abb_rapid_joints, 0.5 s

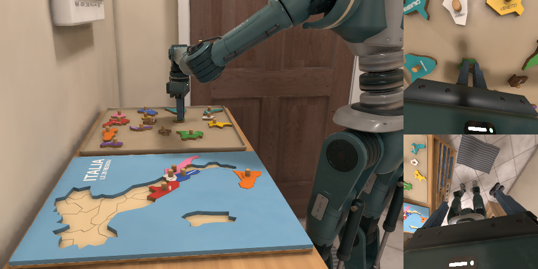R joints 96 34 -61 118 -69 115 -90, 332 -120 386, 0 0 -100, 0 -100 0, 110. L joints 43 38 -46 76 -126 90 69, 516 307 30, 0 0 -100, -71 70 0, 10. Torso joints 497. Base. Camera -531 973 375, 77 -55 -32, -59 -81 0
T_ROB_R: MoveAbsJ [95.9,34.1,-61.2,118.3,-68.8,115.2,-89.7], vmax, fine, tool0;
T_ROB_R: g_MoveTo 110.0;
T_ROB_L: MoveAbsJ [43.3,38.3,-46.1,75.5,-126.3,90.2,68.5], vmax, fine, tool0;
T_ROB_L: g_MoveTo 10.5;
Set_torso [497.4];
Set_base [0.0,0.0,0.0];

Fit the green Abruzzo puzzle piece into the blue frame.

T_ROB_L: MoveAbsJ [42.6,45.5,-43.0,86.2,-121.9,95.8,70.8], vmax, fine, tool0;
T_ROB_L: g_MoveTo 0.3;
Set_base [0.1,0.0,0.0];
